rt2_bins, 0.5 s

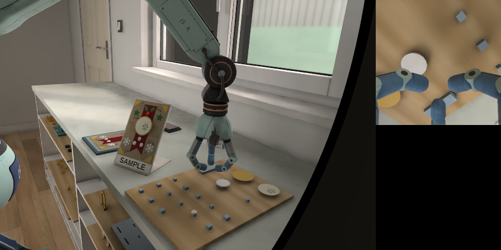R 477 -261 52, 0 0 -100, -36 93 0, 26, tips 0 -21 133, 18 10 133, -18 10 133. Base. Camera 60 -740 373, 55 78 -31, 83 -56 4

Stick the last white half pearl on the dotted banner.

0 60 74 129 129 128 121 208 128 128 128 128 128 128 128 128 128 128 128 128
